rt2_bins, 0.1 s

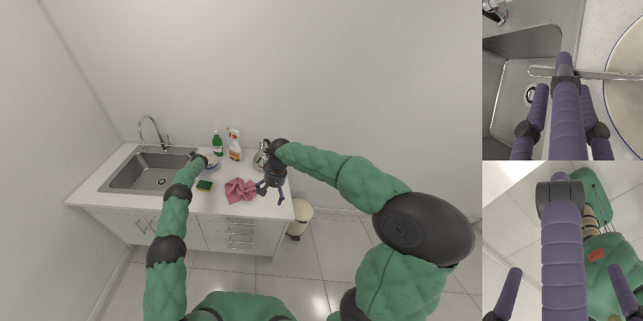R 487 -90 279, 0 0 -100, 0 -100 0, 102. L 886 411 99, 69 50 -52, 48 -86 -20, 32. Camera 60 8 855, 74 6 -67, 8 -100 0

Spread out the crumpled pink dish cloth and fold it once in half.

0 128 128 128 128 128 128 0 120 122 138 128 128 128 174
